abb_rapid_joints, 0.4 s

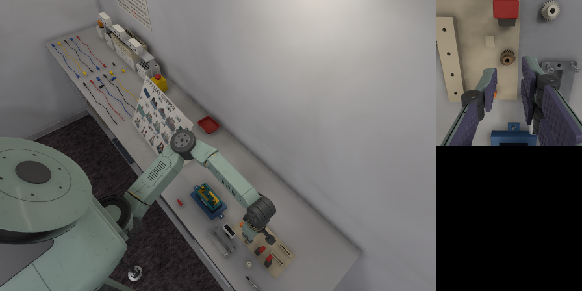R joints -10 107 85 107 72 90 -1, 556 -336 105, 0 -1 -100, -99 11 0, 26. Torso joints 612. Base. Camera 232 -424 1094, 45 39 -81, 68 -73 3
MoveAbsJ [-10.2,107.1,84.6,106.8,72.2,89.8,-1.3], vmax, fine, tool0;
g_MoveTo 25.7;
Set_torso [612.0];
Set_base [0.0,0.0,0.0];

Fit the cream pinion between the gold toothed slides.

MoveAbsJ [-3.6,109.7,83.5,105.5,69.4,91.0,-6.5], vmax, fine, tool0;
Set_base [0.0,0.1,0.0];
